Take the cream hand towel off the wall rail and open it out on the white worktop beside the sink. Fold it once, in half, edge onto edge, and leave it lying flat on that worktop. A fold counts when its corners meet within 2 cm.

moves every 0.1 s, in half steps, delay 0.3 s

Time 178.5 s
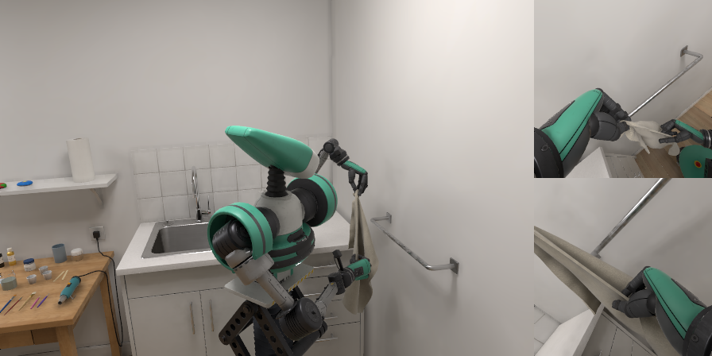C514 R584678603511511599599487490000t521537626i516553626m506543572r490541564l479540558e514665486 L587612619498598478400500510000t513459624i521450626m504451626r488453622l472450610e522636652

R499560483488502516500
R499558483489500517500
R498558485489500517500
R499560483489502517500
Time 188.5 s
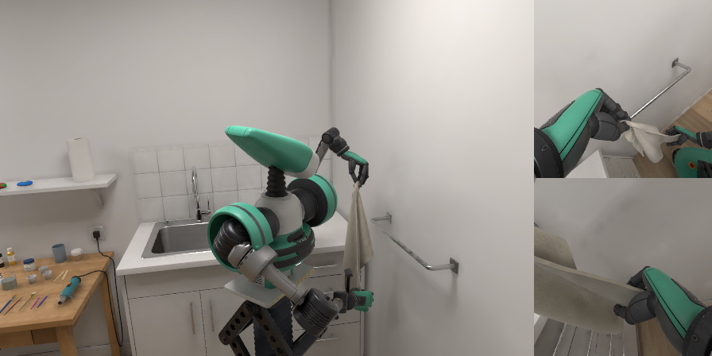C514 R581706586504532595597520489006t515532624i516562625m506544574r490540566l479539559e523652475 L585600608498598478401500510000t514459624i521450626m504451626r488453622l472450610e532625658

hold
hold
hold
hold
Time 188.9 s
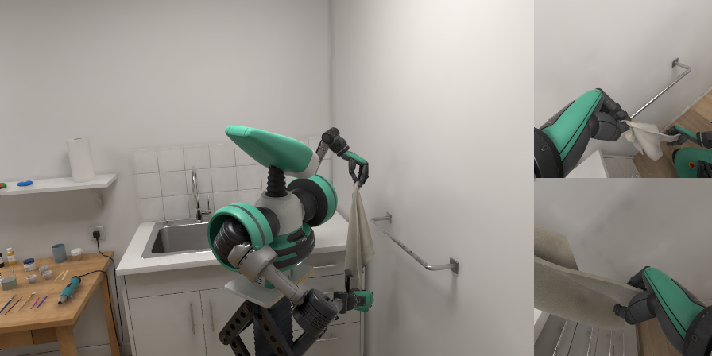C514 R581706586504532595597520489006t515532624i516562625m506544574r490540566l479539559e523652475 L585600608498598478400500510000t514459624i521450626m504451626r488453622l472450610e533625658

Rt500502500i500498500
Rt500506500i500495500
Ri500495500
Rt500505500i501495500
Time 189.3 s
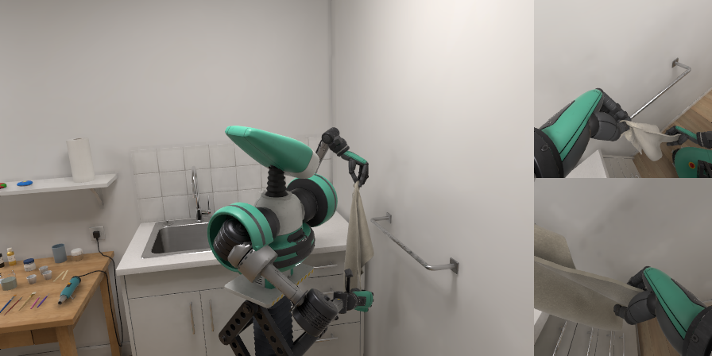C514 R581706586504532595597520489006t515532624i516562625m506544574r490540566l479539559e523652475 L585600608498598478400500510000t513459624i521450626m504451626r488453622l472450610e533625657

Rt500505500i501495500
Rt500505500i501495500
Rt500505500i501494499
Rt500507499i501493498
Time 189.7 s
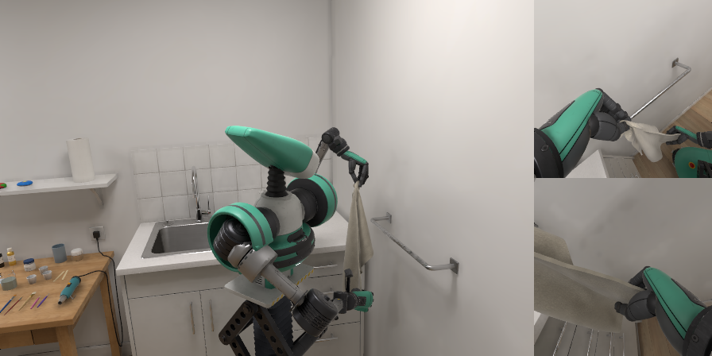C514 R581706586504532595597520489000t515537625i516558626m506544574r490540566l479539559e523652475 L585600608498598478400500510000t513459624i521450626m504451626r488453622l472450610e533625658

Rt500508499i501493498
Rt500508497i501492497
Rt502523490i504476490m500500498r500500498l500500498
Rt504537480i507462479m500500497r500500497l501500497
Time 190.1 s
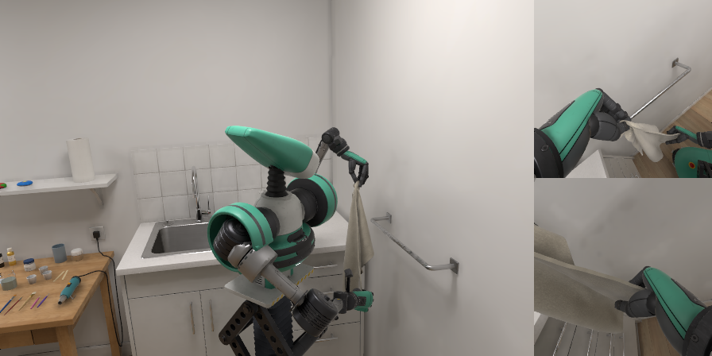C514 R581706586504532595597520489000t515540626i517555626m506544574r490540566l479539559e523652475 L585600608498598478400500510000t513459624i521450626m504451626r488453622l472450610e533625658

Rt506542475i510457473m500500497
Rm500500497r500500497l501501497
Ri509460473m500500497r500500497
Rm500500497r500500497l500500498
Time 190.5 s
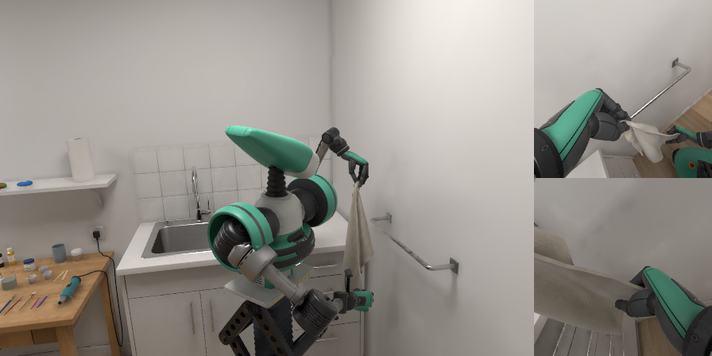C514 R581706586504532595597520489000t515541625i516554626m506544573r490540565l478539558e523652475 L585600608498598478400500510000t514459624i521450626m504451626r488453622l472450610e533625658

Rm500500497r500500497l500500498
Rm500500497l500500498
Rm500500497r500501497l500501498
Rm500500497l500501498
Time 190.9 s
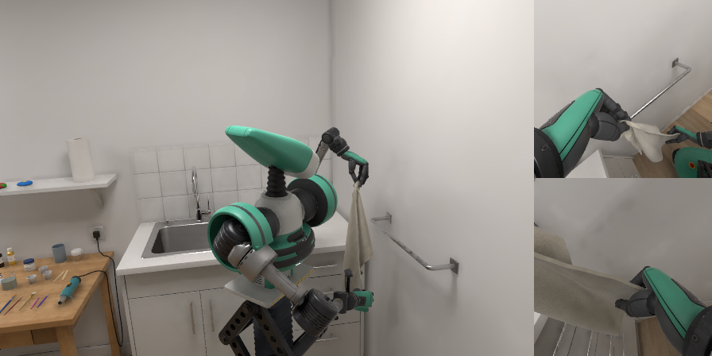C514 R581706587504532595597520489000t516541625i517552626m506544568r491540560l479540554e523652475 L585600608498598478400500510000t514459624i521450626m504451626r488453622l472450610e533625658

Rm500500497r499501498
Rm500501498r499501499l500501499
hold
Rr500502499
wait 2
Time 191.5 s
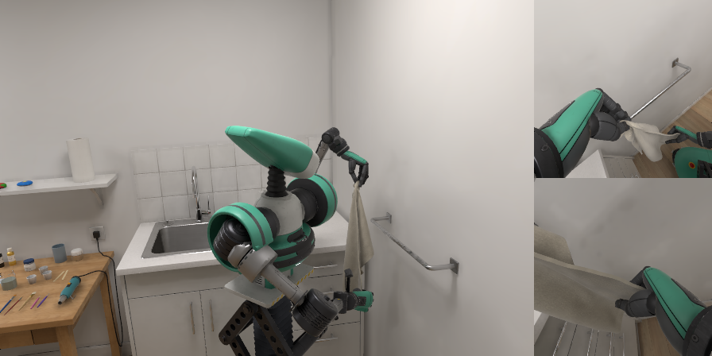C514 R581706586504532595597520489000t516541625i517552626m506545563r490541557l478541551e523652475 L585600608498598478400500510000t514459624i521450626m504451626r488453622l472450610e533625658

hold
hold
hold
hold
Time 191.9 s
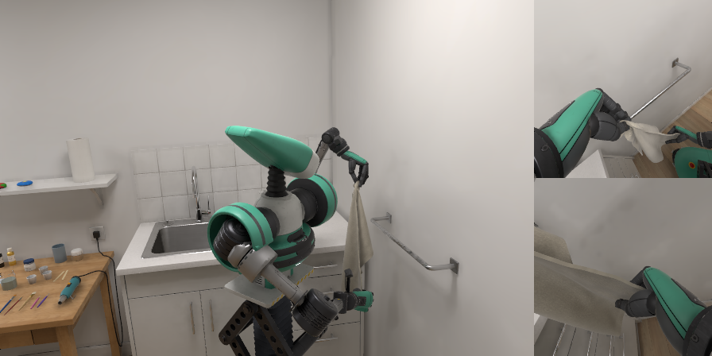C514 R581706586504532595597520489000t516541625i517552626m506545563r490543556l478542551e523652475 L585600608498598478400500510000t514459624i521450626m504451626r488453622l472450610e533625658

hold
hold
hold
hold
hold
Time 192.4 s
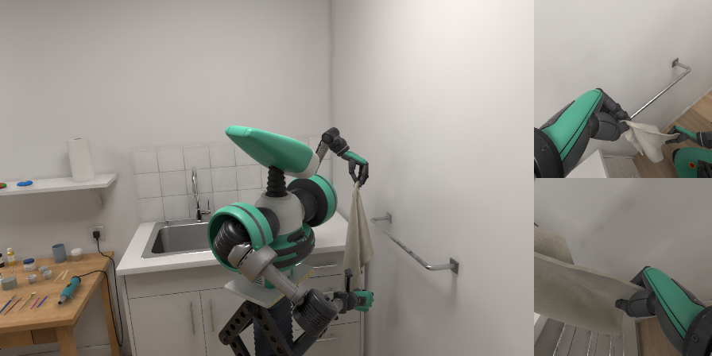C514 R581706586504532595597520489000t516541625i517552626m506545563r490543556l478542551e523652475 L585600608498598478400500510000t514459624i521450626m504451626r488453622l472450610e533625658

hold
hold
hold
hold
hold
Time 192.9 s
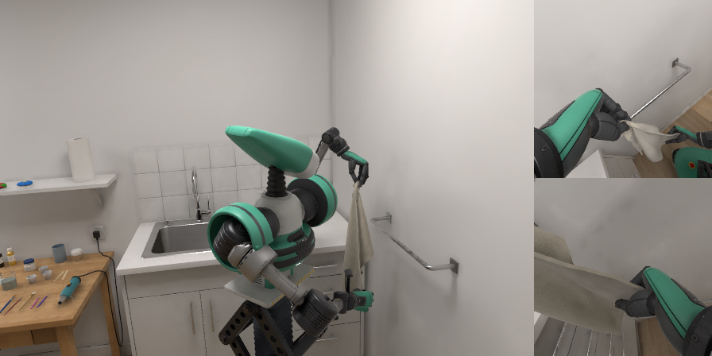C514 R581706586504532595597520489000t516541625i517552626m506545563r490543556l478542551e523652475 L585600608498598478400500510000t514459624i521450626m504451626r488453622l472450610e533625658

R499494501 L499498513504502498500
R499486504500498497500 L498494528510504495500
R500476508500496497500 L497492551519508491500
R500466511500496497500 L495490571526512486500
R499460513500494497500 L495490582528514485500
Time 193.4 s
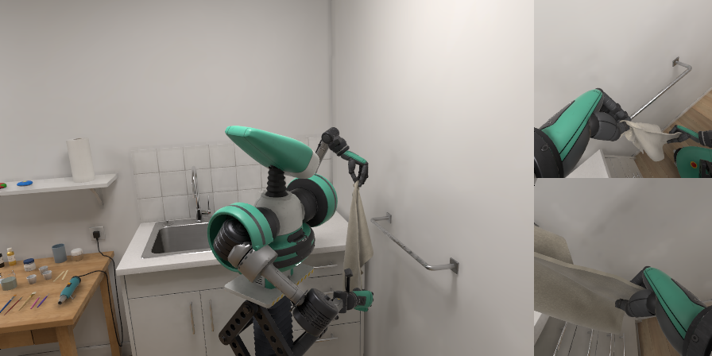C514 R581706587504532595597520489000t516541625i517552626m506545563r490543556l478542551e524652475 L585600609499598479401501510000t514459624i521450626m504451626r488453622l472450610e532625657

R501460514500494497500 L495490585530516485500e481512494
R499460516500492497500 L495490585530516485500e476512494
R498458517500492497500 L495492585530514485500e471512493
R499460518500492497500i509460474 L492496585529514483500e458514489
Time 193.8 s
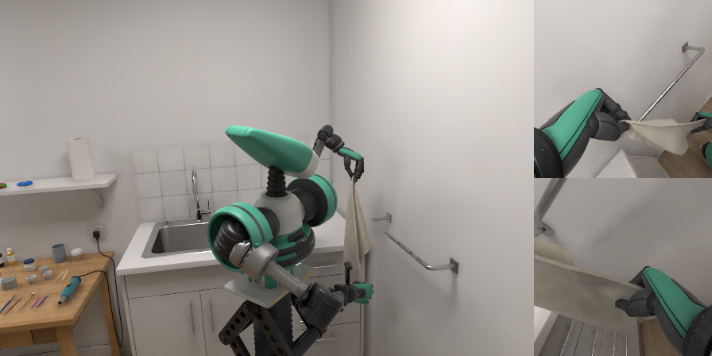C514 R581699589501532595598518493000t516541625i517552626m506545563r490543556l478542551e527647475 L585598626508600497402508520000t514459624i521450626m504451626r488453622l472450610e532628657

R500458521498492496500 L494500584530514485500e460516488
R500460521498492496500 L495502585530514485500e491524489
R498458523498490496500 L495502585530512485500e507528490
R500458524500490497500 L498502582526502486500e502522491
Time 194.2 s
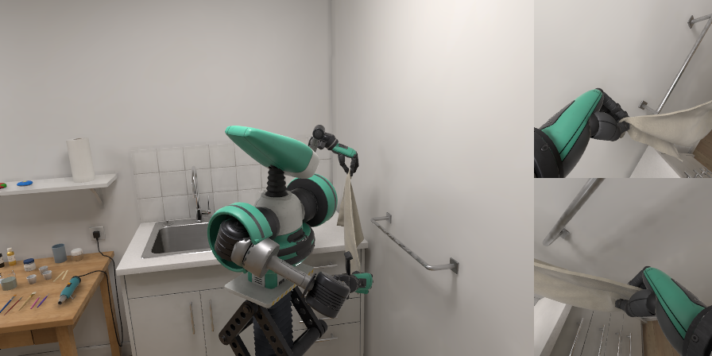C514 R581690593497532595599516498000t516541625i516553626m506545563r490543556l478542551e532640476 L584597645520596517406514532000t514459624i522449626m504451626r488453622l472450610e525630655

R500454524501490496500 L501504579524490489500
R500454524500492494500 L505506575519478491500
R500450524498492496500 L506506573518470489500
R498450526498490496500 L508506575517466491500
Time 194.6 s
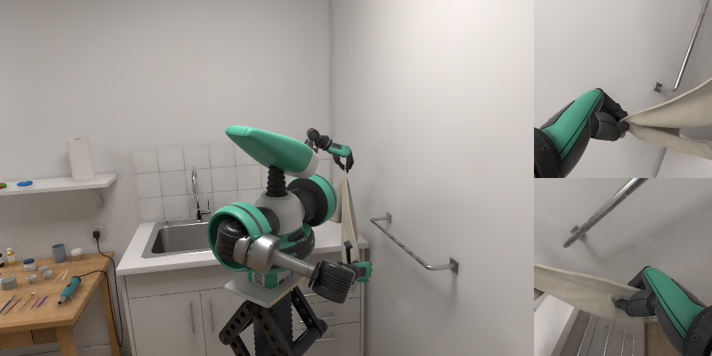C514 R581681598491533594599513505000t516541625i516553626m506545563r490543556l478542551e536632478 L584597664531589534409516539000t514459624i522449626m504451626r488453622l472450610e524635653

R498450526498490496500 L510506575517466491500
R500446524500490494500 L512508576514470491500
R500440524500490494500 L513512577511476491500
R500428524500488494500 L515514579507486495500
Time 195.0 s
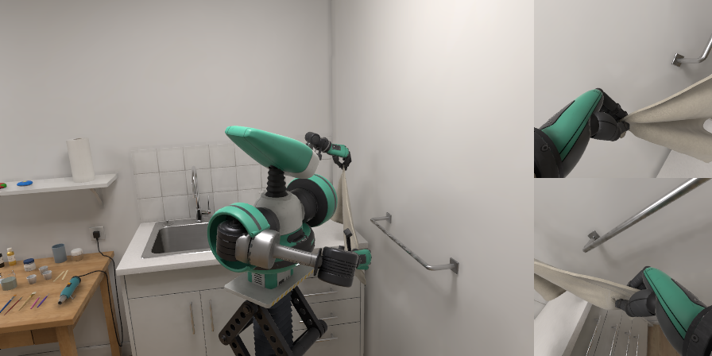C514 R581672603487534593599510510000t516541625i516552626m506545563r490543556l478542551e540623481 L585598678528582549405518524000t514459624i522450626m504451627r488453622l472450610e521638651

R497420524500486494500 L515518581504494498500
R498416523500486494500 L516524580
R498414520500488494500 L517530573501498499500
R501410514498490496500 L517536559
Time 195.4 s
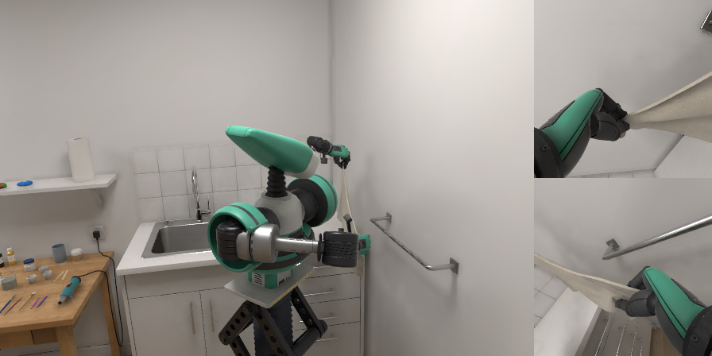C514 R580657608480535591598506519000t516541625i516552626m506545563r490543556l478542551e542612485 L587601698522577559403521509000t514459624i522450626m504451627r488453622l472450610e520640650

R499410510498490496500 L515544546
R500412508500492497500 L512548538501500499500
R500418506500494497500 L511548532
R500436503500494497500 L508538524
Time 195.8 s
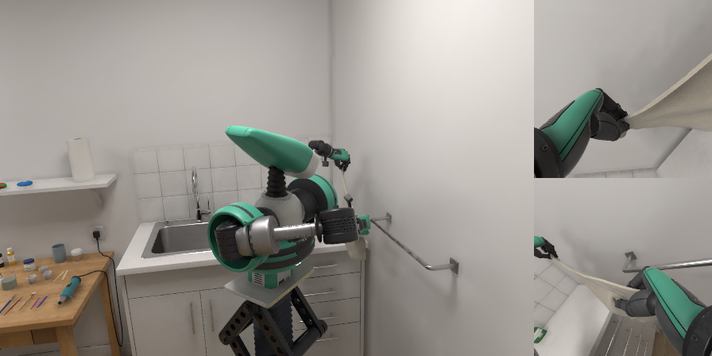C514 R580639612474537589596503527000t516541625i516552626m506545563r490543556l478542551e542597488 L591608712522577560403521508000t514459624i522450626m504451627r488453622l472450610e522640650

R500458500 L505524515
R501480499501498499500 L502510507
L501502501
hold
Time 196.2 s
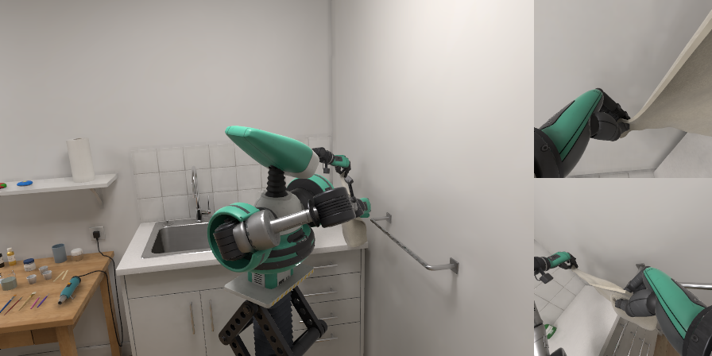C514 R579625614471538588595501531000t516541625i516552626m506545563r490543556l478542551e539584489 L592616719522577560403522508000t514459624i522450626m504451627r488453622l472450610e522643649

hold
R500498500
hold
hold
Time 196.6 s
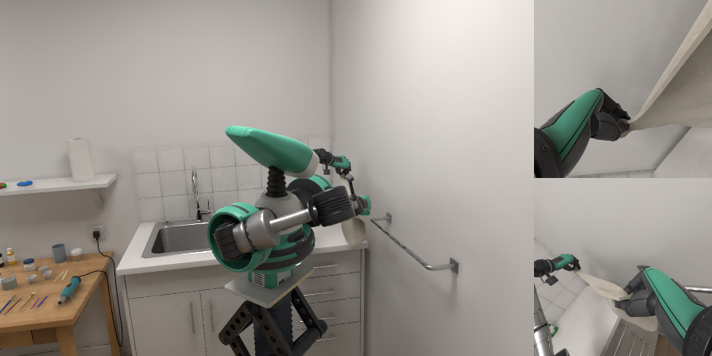C514 R580623614470538588595500532000t516541625i516552626m506545563r490543556l478542551e539583489 L593618719522577560403522508000t514459624i522450626m504451627r488453622l472450610e523644648

hold
hold
hold
hold
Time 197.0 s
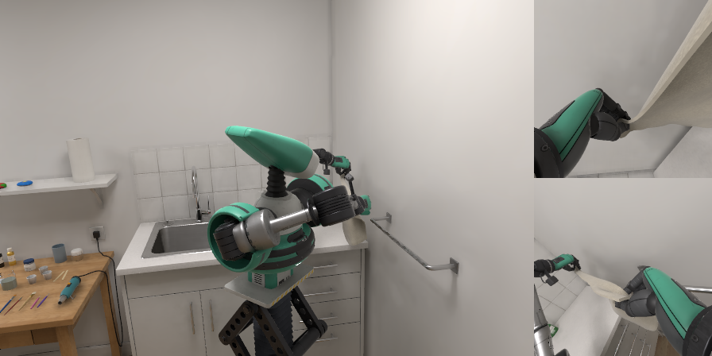C514 R580622614470538588595500532000t516541625i516552626m506545563r490543556l478542551e539583489 L593618720522577560403522508000t514459624i522450626m504451627r488453622l472450610e523644648

hold
hold
hold
hold
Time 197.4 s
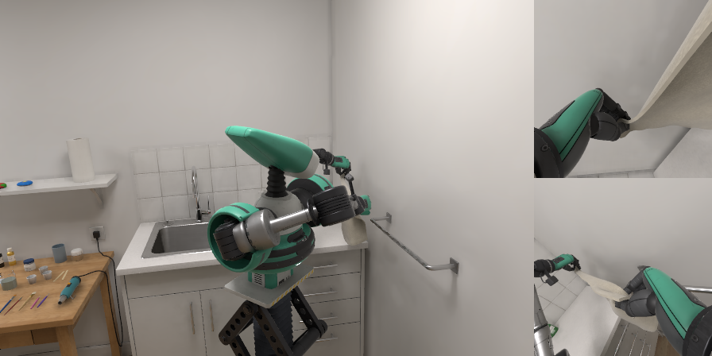C514 R580622614470538588595500532000t516541625i516552626m506545563r490543556l478542551e539583489 L593618719522577560403522508000t514459624i522450626m504451627r488453622l472450610e523644648

hold
hold
hold
hold
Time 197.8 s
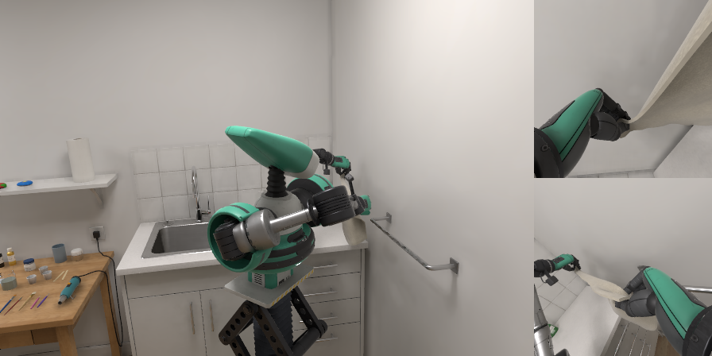C514 R580623614470538588595500532000t516541625i516552626m506545563r490543556l478542551e539583489 L593618719522577560403522508000t514459624i522450626m504451627r488453622l472450610e523644648

hold
hold
hold
hold
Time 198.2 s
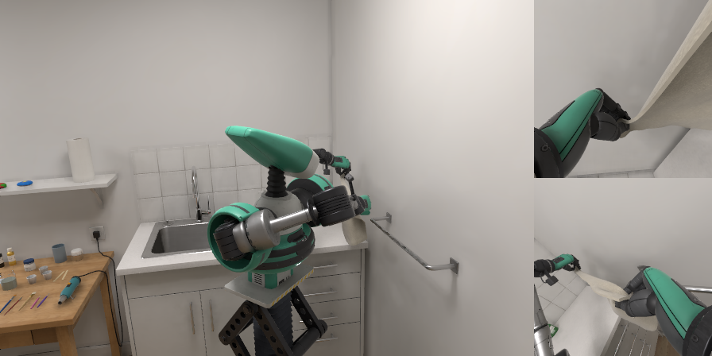C514 R580623614470538588595500532000t516541625i516552626m506545563r490543556l478542551e539583489 L593618719522577560403522508000t514459624i522450626m504451627r488453622l472450610e523644648

hold
hold
hold
hold
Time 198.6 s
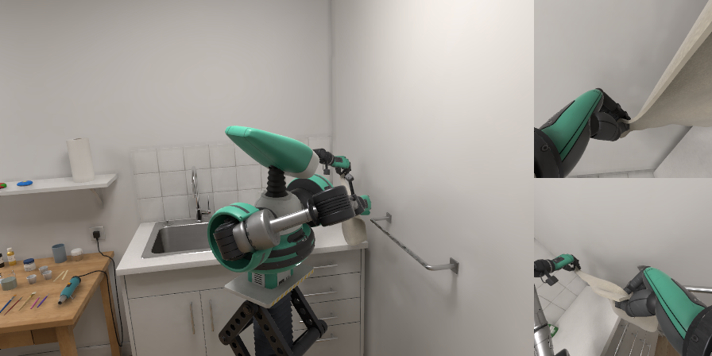C514 R580623614470538588595500532000t516541625i516552626m506545563r490543556l478542551e539583489 L593618719522577560403522508000t514459624i522450626m504451627r488453622l472450610e523644648

hold
hold
hold
hold
hold
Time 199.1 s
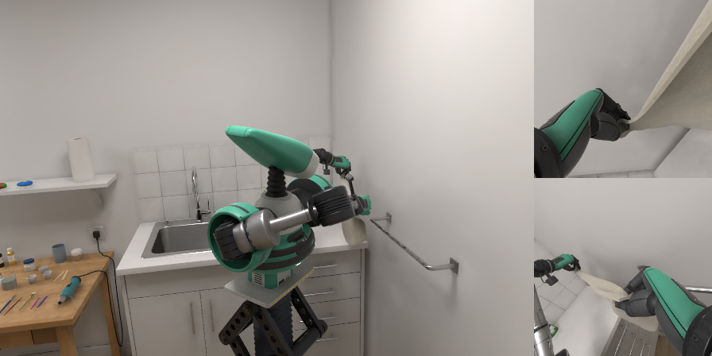C514 R580623614470538588595500532000t516541625i516552626m506545563r490543556l478542551e539583489 L593618719522577560403522508000t514459624i522450626m504451627r488453622l472450610e523644648

hold
hold
hold
hold
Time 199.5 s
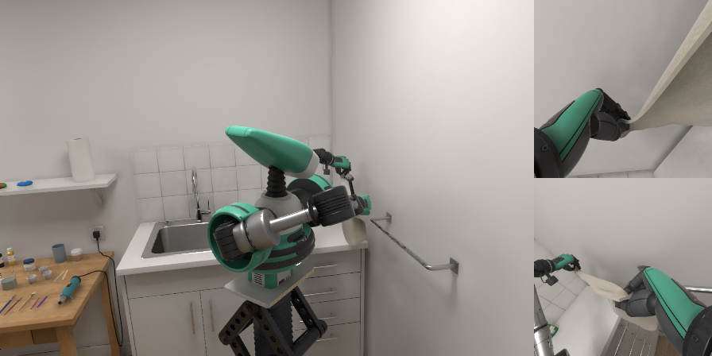C514 R580622614470538588595500532000t516541625i516552626m506545563r490543556l478542551e539583489 L593618719522577560403522508000t514459624i522450626m504451627r488453622l472450610e523644648

hold
R497508500 L493510502
R493518502501498501500 L485526505
R485532505504498501500 L473546505
R480542507504498501500 L464560507
R476548508504498501500e510538501 L454564509498498496500
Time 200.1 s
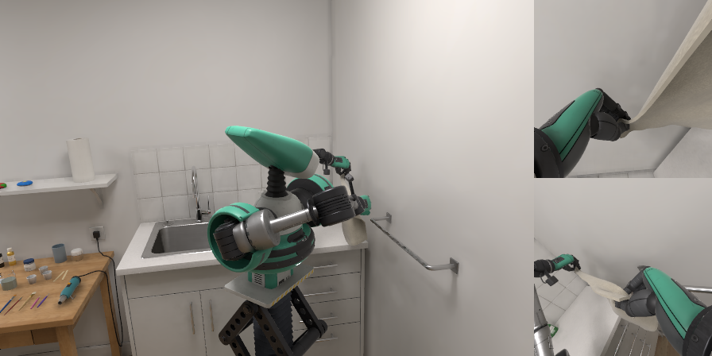C514 R580623614470538588595500532000t516541625i516552626m506545563r490543556l478542551e539583489 L593618720522577560403522508000t514459624i522450626m504451627r488453622l472450610e522644648

R473548508504496501500e508540500 L444562511497492492500
R466548507504494501500e510546498 L433552511495486487500
R461546507504494501500e507552495 L425544510494480483500
R459544506504494501500e506552497 L421534509492478479500
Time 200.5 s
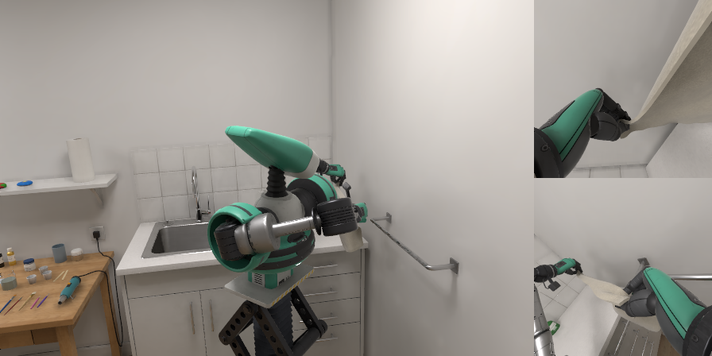C514 R576631615469535588594500533000t516541625i516552626m506545563r490543556l478542551e541591489 L585630721522577560403523507000t514459624i522450626m504451627r488453622l472450610e518651642

R459544506504492501500e503552494 L420534508492476479500
R456550506503490503500e501562496 L420540508492476479500
R456552506503490503500e498568493 L422544508492478476500
R456558503504490501500e494576492 L425552505492478476500
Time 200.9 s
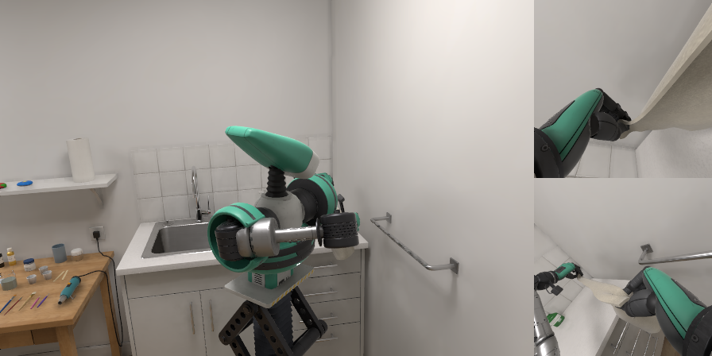C514 R568641617465532588593500537000t516541625i516552626m506545563r490543556l478542551e543601489 L569640724524576560406534494000t513459624i522450626m504450627r488453622l472450610e514660632

R456556503504490501500e488580492 L428554502493478475500
R455558502504490501500e483584492 L426554500495478476500
R456560501503490503500e477586493 L426556500493480478500
R456558501503488503500e471584496 L429558500493480478500
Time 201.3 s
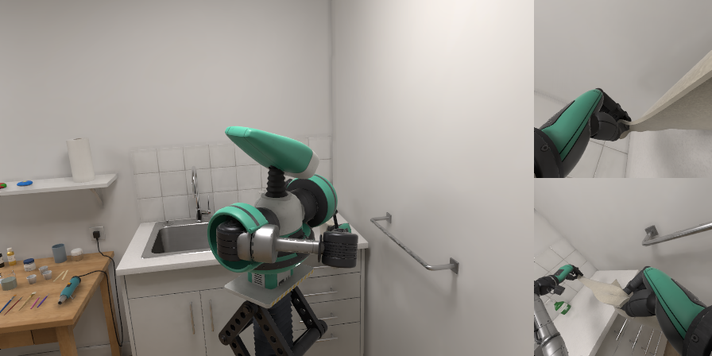C514 R559653619458530586590500544000t516541625i516552626m506545563r490543556l478542551e543615488 L553649725527576560416549477000t513459624i522450626m504450627r488453622l472450610e513667622

R453556501504486501500e464584497 L432560500493480478500
R455556499504488501500e456590495 L433564499493482478500
R456554498503488503500e445596498 L435566497493484478500
R456554498503486503500e431598502 L436566496493484478500e496506478
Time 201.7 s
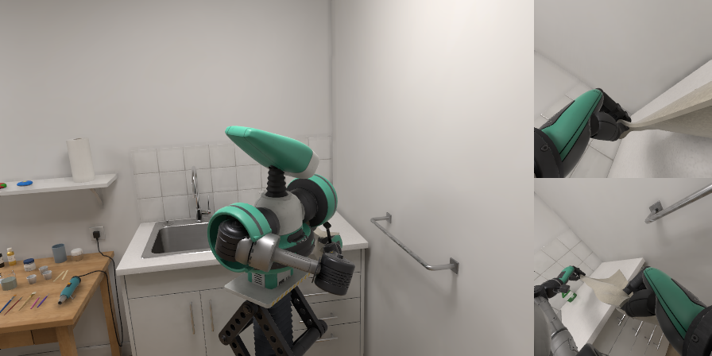C514 R549665619451527583586501550000t516541625i516552626m506545563r490543556l478542551e538633486 L537661725531573561430561463000t513458624i522450626m504450627r488453622l472450610e515672613

R456554498503486503500e420596508 L437568494493484478500e483500477
R453552498504486501500e414588514 L439566496495484479500e478498480
R457546499504488501500e405582524 L440560497496484480500e478496485
R470532500504490501500e393578537 L456546498497488486500e483496492
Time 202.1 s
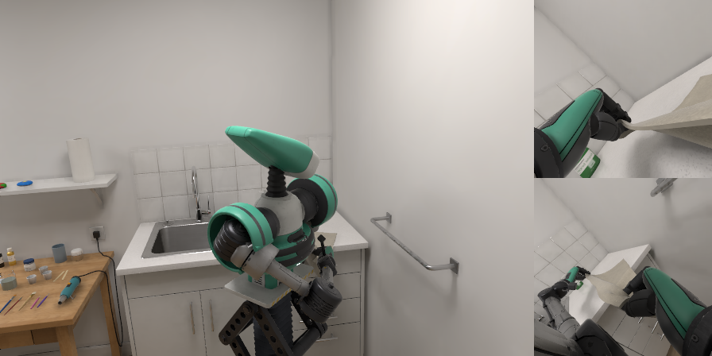C514 R540675619444524579582501557000t516541625i516552626m506545563r490543556l478542551e527653486 L525673725535571561444568453000t513458624i522450626m504450627r488453622l472450610e516674607

R480524498501494501500e394564544 L472530498497492492500e490498496
R490518496e431536531 L487516499498496496500
Re475512512
hold
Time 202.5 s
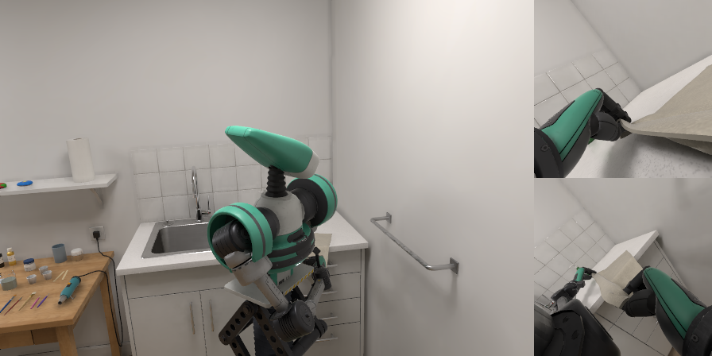C514 R530686619436521574576500565000t516541625i516552626m506545563r490543556l478542551e506671491 L511687724539567563462574445000t512458624i521450625m504450627r488453622l472450610e511673604

hold
R500498500
hold
R499498501
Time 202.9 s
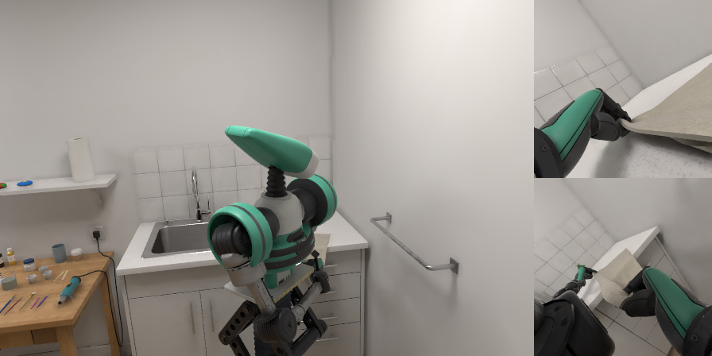C514 R529689618435521573575500566000t516541625i516552626m506545563r490543556l478542551e497675495 L509689724539567563464574444000t512458624i521450625m504450627r488453622l472450610e511673604

hold
R500498500
hold
hold
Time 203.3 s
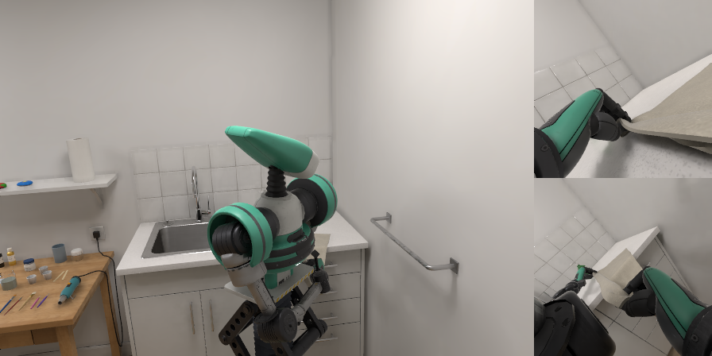C514 R528689618435521573575500566000t516541625i516552626m506545563r490543556l478542551e498675495 L510689724539567563464574444000t512458624i521450625m504450627r488453622l472450610e511673604

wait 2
R497504497497498503500e496502502 L496500499
R491512495494496503500e490504505 L491500495
R484524491492492506500e485506505 L481498488
R478534485488488510500e483506506 L474498484499502499500e478494491
R472540483485488513500e483506506 L471500481e474490490
